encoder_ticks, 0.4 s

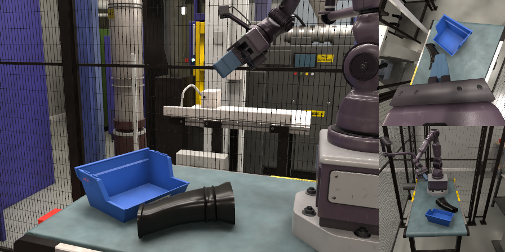R joints 29 3 -18 136 67 61 65, 294 -101 1136, 63 49 -60, 46 -86 -22, 0. Camera 93 693 1186, 32 -92 -22, -94 -33 0
2374,2081,1839,3592,2814,2741,2788,0

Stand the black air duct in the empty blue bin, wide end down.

2355,2084,1854,3602,2809,2703,2785,40
